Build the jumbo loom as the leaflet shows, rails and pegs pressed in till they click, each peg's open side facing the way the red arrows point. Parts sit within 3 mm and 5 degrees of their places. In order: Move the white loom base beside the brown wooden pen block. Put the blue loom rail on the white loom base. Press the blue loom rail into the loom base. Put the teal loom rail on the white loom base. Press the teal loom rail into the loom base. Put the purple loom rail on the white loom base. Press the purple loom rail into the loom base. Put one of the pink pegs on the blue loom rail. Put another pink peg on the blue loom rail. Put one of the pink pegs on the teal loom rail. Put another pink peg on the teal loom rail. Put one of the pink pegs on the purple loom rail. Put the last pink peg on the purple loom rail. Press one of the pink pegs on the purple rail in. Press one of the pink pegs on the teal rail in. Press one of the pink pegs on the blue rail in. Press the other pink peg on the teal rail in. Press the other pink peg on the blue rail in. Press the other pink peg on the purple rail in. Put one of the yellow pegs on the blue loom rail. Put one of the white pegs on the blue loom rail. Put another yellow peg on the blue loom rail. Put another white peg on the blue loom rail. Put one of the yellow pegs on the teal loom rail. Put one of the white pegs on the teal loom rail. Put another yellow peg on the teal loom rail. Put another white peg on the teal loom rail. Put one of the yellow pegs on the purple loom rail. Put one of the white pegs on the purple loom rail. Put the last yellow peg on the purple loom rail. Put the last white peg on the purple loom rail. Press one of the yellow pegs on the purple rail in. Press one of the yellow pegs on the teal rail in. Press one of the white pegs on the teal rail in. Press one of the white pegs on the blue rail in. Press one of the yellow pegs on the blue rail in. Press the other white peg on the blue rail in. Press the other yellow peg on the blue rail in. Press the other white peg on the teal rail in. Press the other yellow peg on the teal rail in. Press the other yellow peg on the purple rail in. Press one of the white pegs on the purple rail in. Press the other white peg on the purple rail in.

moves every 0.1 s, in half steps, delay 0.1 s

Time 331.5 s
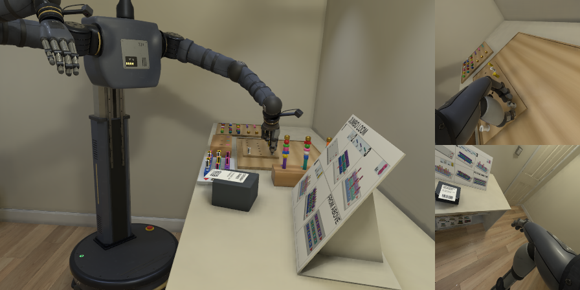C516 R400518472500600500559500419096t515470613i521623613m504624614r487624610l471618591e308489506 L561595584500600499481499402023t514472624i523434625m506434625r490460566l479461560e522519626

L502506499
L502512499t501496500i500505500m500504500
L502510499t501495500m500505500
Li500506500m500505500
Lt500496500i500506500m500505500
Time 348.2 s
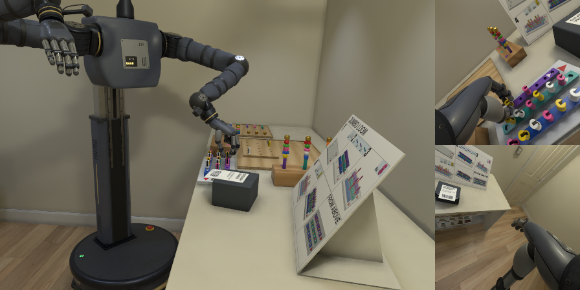C516 R400518472500600500559500419096t515470613i521623613m504624614r487624610l471618591e308488506 L511592548506600496402507519010t515465625i524440625m506439625r490457556l478458551e522514618

L501496502t500504500r500502503l501501504
L504492502t500504500i500497500m500498500r500501506l501501503
L503488500m501498500r500501505l501503503
L501482502l501502503
L504474509500494500500r500500502
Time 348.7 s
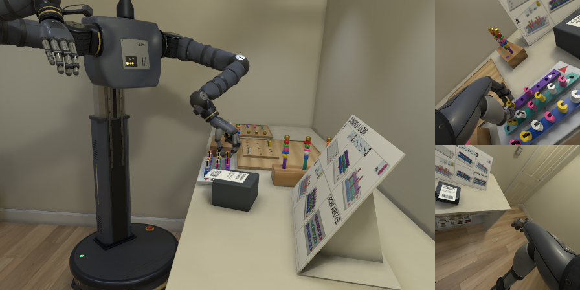C516 R400518472500600500559500419096t515470613i521623613m504624614r487624610l471618591e308488506 L511590548506600496402507519017t514470624i524437625m506437625r490459562l479461555e522513618

L510468520501488502500t501503500i500498500m500498500r500500502l500500502
L523476540501484502500r500500502l500500502e514482532
L538488559501482502500t500502500i500498500r500500502e518484549
L552498578501478502500e518488567
L561502587501476502500l500499501e517488578
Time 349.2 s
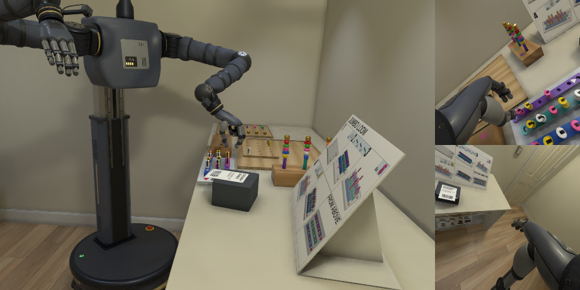C516 R400518471500600500559500419096t515470613i521623613m504624614r487624610l471618591e308489506 L517584558506600497400506506022t515472624i524435625m506435625r490460566l479462558e525509625

L561502589500474503500e512490581
L560502588500474503500e508490582
L558500589501476502500e502490579
L556500590501476502500e499486581
L556500593501474502500e495488582
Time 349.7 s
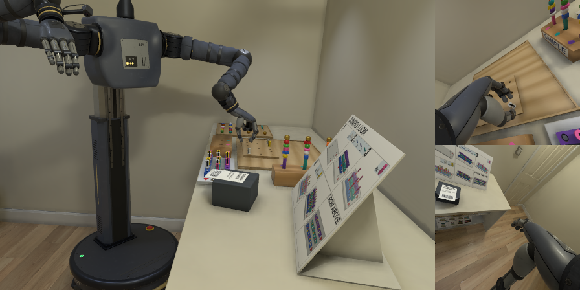C516 R400518472500600500559500419096t515470613i521623613m504624614r487624610l471618591e308488506 L533585582505600499402504483023t515472624i524434625m506435625r490459566l479461559e527506647

L559500593501474502500e490488583
L560502595501476502500e487484578
L562502594500476503500
L562502594500474503500
L562500594501474502500
